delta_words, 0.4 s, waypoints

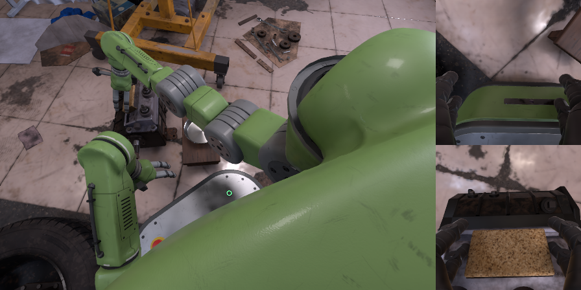R -394 641 505, -36 93 -4, -10 0 99, 103, tips 18 -60 147, 18 59 147, -18 62 145, -18 -62 145. L -213 596 131, 0 100 0, 81 0 59, 126, tips 18 74 147, 18 -74 147, -18 -74 147, -18 74 147. Camera 865, 0 91 41, 100 0 0

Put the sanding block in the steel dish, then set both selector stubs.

R up 20 close 1t500499500i500500500m500495502r500505502 L tipaway 0
